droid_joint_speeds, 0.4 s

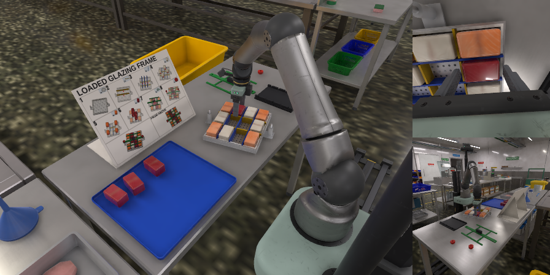R joints 26 43 -11 88 10 50 -57, 527 -321 47, 0 0 -100, 29 -96 0, 80. Torso joints 521. Base. Camera -8 547 749, 48 -58 -65, -78 -63 -1

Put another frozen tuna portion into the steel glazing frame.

[-0.03, -0.11, -0.01, 0.00, -0.02, 0.10, 0.03, 0.27, 0.000, 0.000, 0.000, 0.000]
